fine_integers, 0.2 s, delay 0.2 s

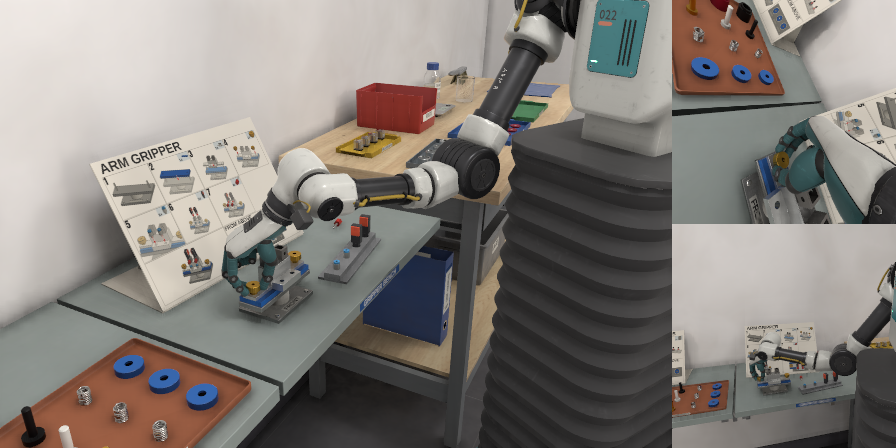R 579 -278 73, -7 -8 -99, 94 -35 -4, 17, tips 14 31 124, 24 62 125, 6 62 124, -9 40 63, -21 40 56. Base. Camera 914 570 591, -47 -78 -41, -86 52 -1
57867,-27806,7317,25562,17803,-1579,1658,1433,3060,12370,2375,6245,12490,595,6190,12400,-940,3981,6323,-2112,3964,5648,0,0,0

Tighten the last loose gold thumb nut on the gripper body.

57990,-27833,7340,29048,10672,-1354,55,1933,6360,10970,2075,4545,11890,495,4790,11800,-1039,3995,5839,-2129,4099,5336,-5,5,0
